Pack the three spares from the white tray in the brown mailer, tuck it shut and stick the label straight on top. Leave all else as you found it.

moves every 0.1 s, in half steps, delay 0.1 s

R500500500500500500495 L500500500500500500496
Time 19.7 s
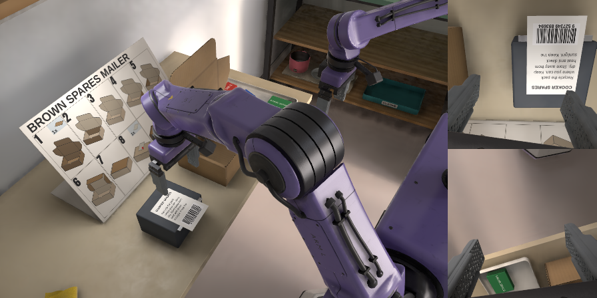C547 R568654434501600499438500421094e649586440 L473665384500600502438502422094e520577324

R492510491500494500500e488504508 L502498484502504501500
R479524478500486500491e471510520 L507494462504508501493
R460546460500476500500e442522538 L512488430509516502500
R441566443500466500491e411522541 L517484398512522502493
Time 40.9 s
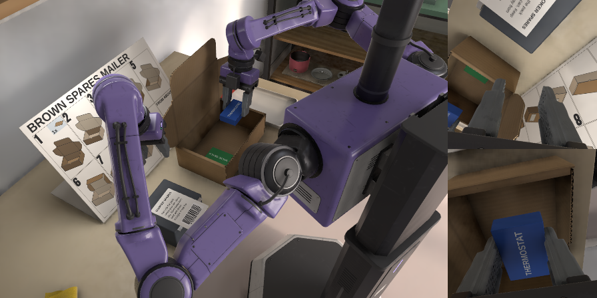C547 R504669447492598483587499451048e584621500 L461651391514594530401514505040e472654315

R500540500
R500572503
R500594503
R500604503e501558508
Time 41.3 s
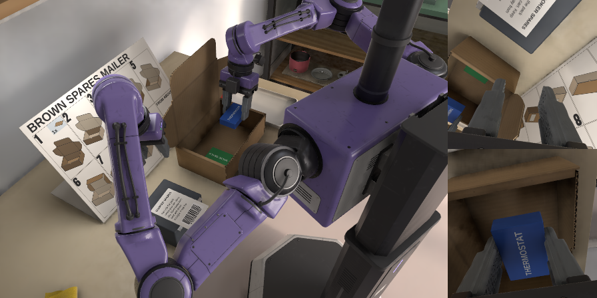C547 R504673447492598483587499451048e583624500 L461651391515594530401514505040e472654315

R500602500e498566506
R500586500e498556503
R503564500500498503514
R503540500500500503511
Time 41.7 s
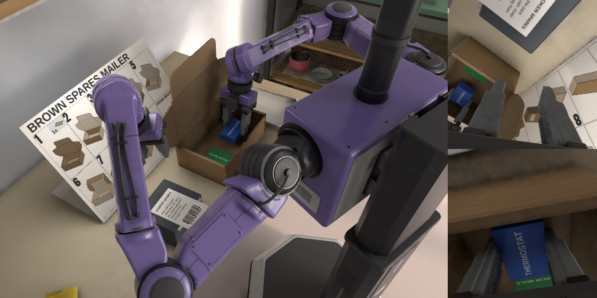C547 R504689447492598483587498451048e583633501 L461651391515594530401514505040e472654315

hold
R500508500500500500500
hold
hold
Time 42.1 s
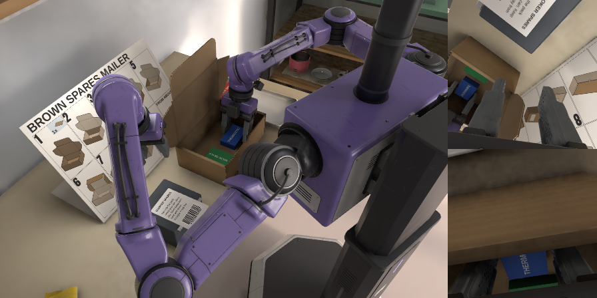C547 R504693447491598483587500451059e583635501 L461651391515594530401514505040e472654315

hold
hold
R500474500
R500446500
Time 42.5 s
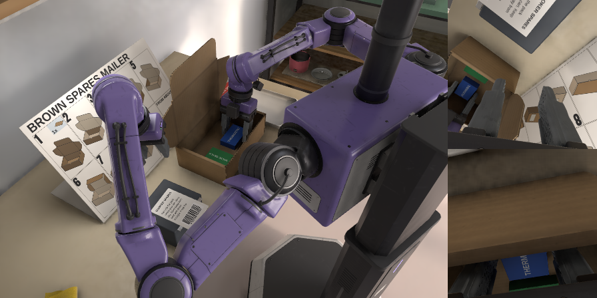C547 R504694447492598483588499452059e583636501 L461651391515594530401514505040e472654315

R500408503e506446499
R505384507500500500503e507436498
R519380528501502498500e526434506
R536390551502502497497e543442514
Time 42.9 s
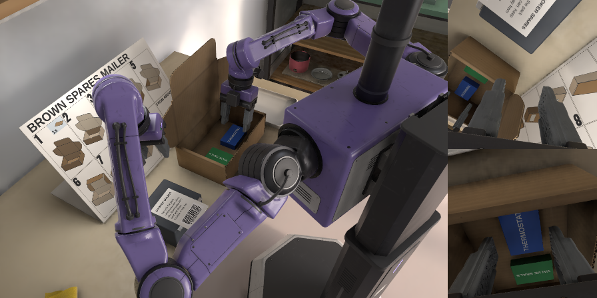C547 R504681448491598483587499452062e584629501 L461652391515594530401514505040e472654315

R555424582507504495500e568458526
R569456603508504493500e586474533
R577484618509504495500e593490533
R578500623509504492500e598500532
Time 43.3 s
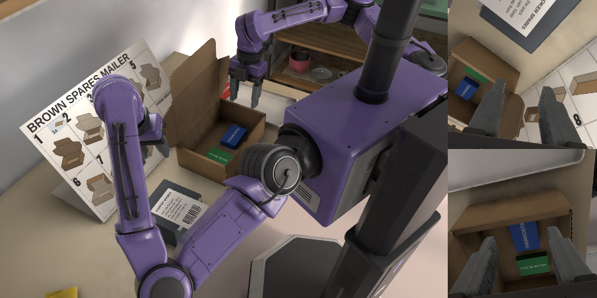C547 R512669460493599486586499450057e592622504 L461651391515594530401514505040e472654315

R570506630511506493500e590506525
R554512635512506492496e570508518
R518516637512506492500e534510509
R480522635512506492500e492512501
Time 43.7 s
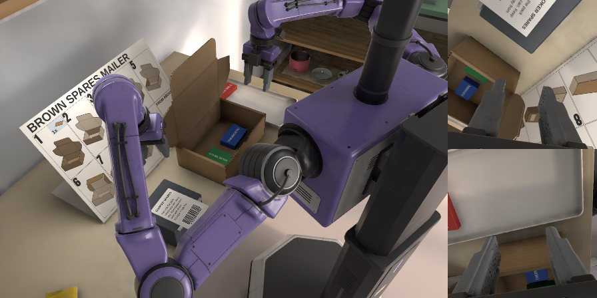C547 R522669479496600492585499447053e606622509 L461651391515594530401514505040e472654315

R440526624512506492500e446514490
R411530608512506492500e414514480
R394530595511506493500e390516468
R393526583511506493503e384518459
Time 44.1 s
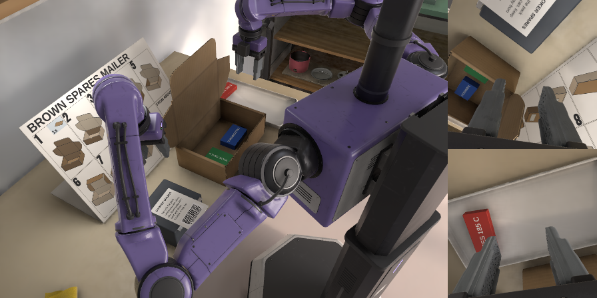C547 R513673498500600497583498445053e602624508 L461651391514594530401514505040e472654315

R419520560
R453514534507504498496
R480508515504502501500
hold
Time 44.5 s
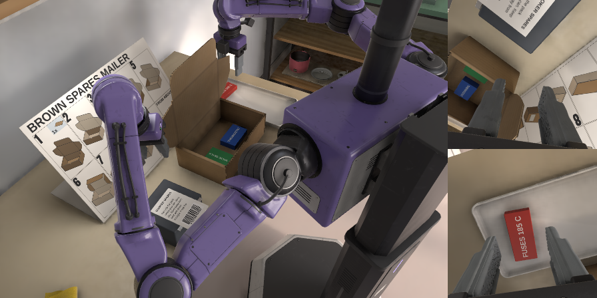C547 R501676507503600500582498443052e587626502 L461652391515594530401514505040e472654315

hold
hold
R498500499
hold
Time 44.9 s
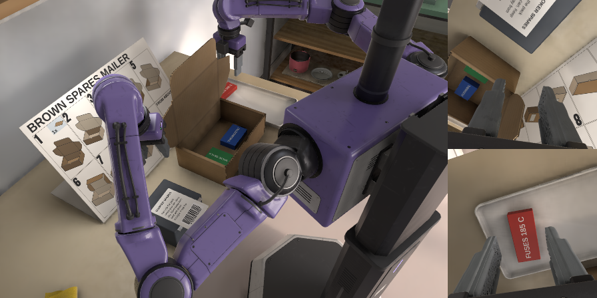C547 R501676507502600501582499442052e587626502 L461652391515594530401514505040e472654315

hold
R493534489
R487566482
R486588479e484544498
R487584484e487546497
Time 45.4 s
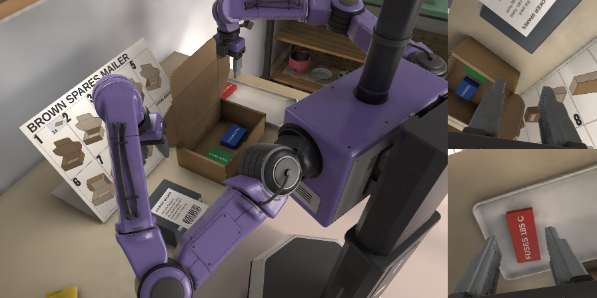C547 R500680506502600501582499442052e586628502 L461651391514594530401514505040e472654315

R493570492
R498556496
R500536497
hold
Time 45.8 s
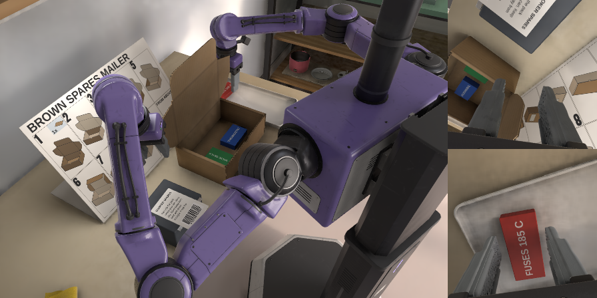C547 R498691504502600501582499442052e584634502 L461652391515594530401514505040e472654315

hold
R500502500500500500479
hold
hold
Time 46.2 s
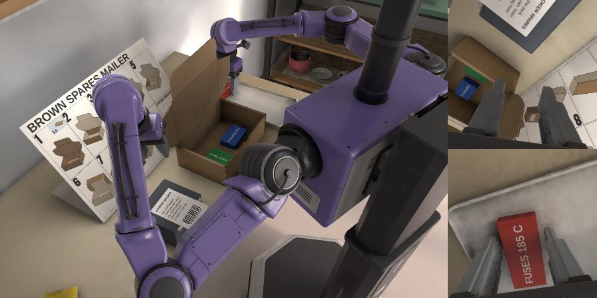C547 R498694504502600501582499442039e584635502 L461652391515594530401514505040e472654315

hold
hold
R500500500500500500490
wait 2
R500496500 L500496500
R500482500e502486501 L500482500e500482500
R500468500e502470501 L500468500e500468500
R500456500e502458501 L500458500e500456500
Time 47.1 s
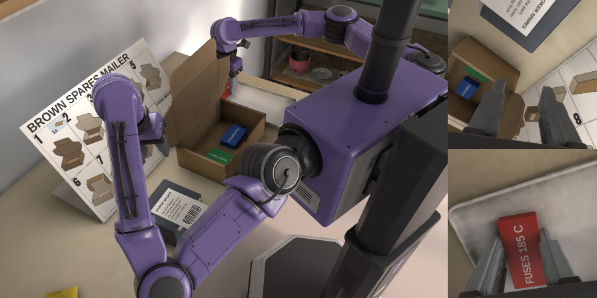C547 R498693504502600501582499442039e584635502 L461650391515594530401514505040e472654315

R503462500e502460501 L501462498e503462500
hold
R500488500 L500488500
hold
